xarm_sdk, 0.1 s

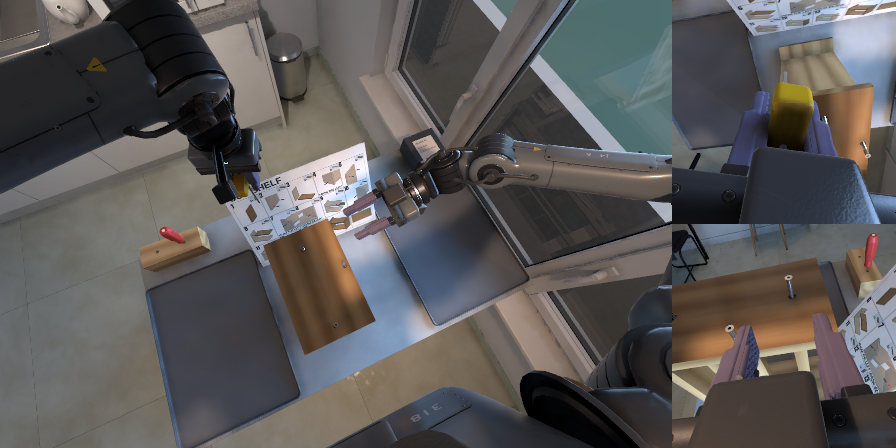R 376 -139 395, -1 94 -34, 100 1 0, 47. L 504 31 485, 0 0 -100, -34 -94 0, 26. Base. Camera 209 -21 963, 30 -13 -94, -40 -92 0
right.set_servo_cartesian([376.4, -139.4, 394.8, -180.0, -70.1, 90.3])
right.set_gripper_position(421)
left.set_servo_cartesian([504.4, 31.4, 484.6, 179.8, 0.1, -20.1])
left.set_gripper_position(231)
base.move(0.0, 0.0, 0.0)

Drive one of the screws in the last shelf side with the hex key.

right.set_servo_cartesian([375.5, -139.3, 394.6, -179.9, -70.2, 90.2])
left.set_servo_cartesian([503.7, 31.7, 484.3, 179.8, 0.1, -20.1])
left.set_gripper_position(0)
base.move(-50.3, -20.1, 0.1)
